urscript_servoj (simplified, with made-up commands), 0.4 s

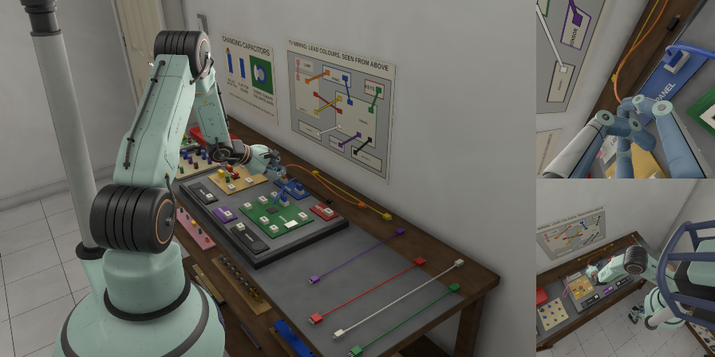R joints -46 47 106 65 -42 151, 531 351 83, 81 0 -59, -59 1 -81, 10, tips 0 27 100, 6 -1 141, -5 -1 141. Torso joints 320. Base. Camera -134 -715 758, 43 76 -49, 84 -53 -8
servoj([-0.8016, 0.8159, 1.8536, 1.1388, -0.7387, 2.6379])
rq_move(237)
set_thumb([0.000, 0.027, 0.100])
set_index([0.006, -0.001, 0.141])
set_middle([-0.005, -0.001, 0.141])
set_torso([0.320])
set_base([0.000, 0.000, 0.0000])

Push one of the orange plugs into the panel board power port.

servoj([-0.8009, 0.8569, 1.8446, 1.1074, -0.7521, 2.6797])
rq_move(255)
set_thumb([0.000, 0.027, 0.099])
set_index([-0.004, -0.002, 0.136])
set_middle([0.004, -0.003, 0.136])
